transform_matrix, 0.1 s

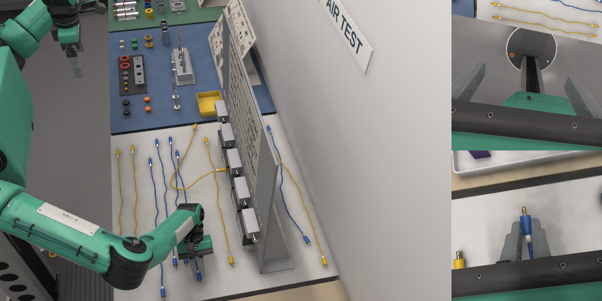R 576 -319 38, 1 -57 -82, -100 -1 0, 14. L 329 114 603, 0 0 -100, 0 -100 0, 110. Base. Camera 540 -935 1355, 13 64 -76, 98 -19 0
right matrix: 0.012 -1.000 0.008 0.576 -0.820 -0.015 -0.573 -0.319 0.573 0.000 -0.820 0.038; gripper: 0.014
left matrix: 1.000 0.000 -0.002 0.329 0.000 -1.000 0.000 0.114 -0.002 0.000 -1.000 0.603; gripper: 0.110
base: 0.000 0.000 0.000

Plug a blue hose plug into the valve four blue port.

right matrix: 0.085 -0.995 0.056 0.574 -0.811 -0.102 -0.576 -0.307 0.579 0.003 -0.815 0.067; gripper: 0.000
left matrix: 1.000 0.000 -0.003 0.328 0.000 -1.000 0.000 0.114 -0.003 0.000 -1.000 0.603
